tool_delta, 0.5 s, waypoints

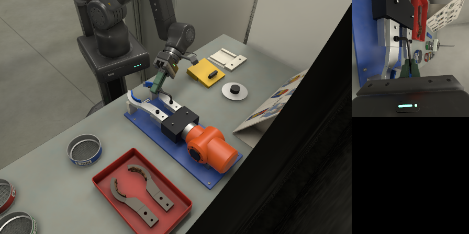R -62 605 641, -42 50 -75, -25 -86 -44, 5. Base. Camera 723, 1 76 65, 100 -2 0

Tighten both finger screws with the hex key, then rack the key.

R500496494500489506495
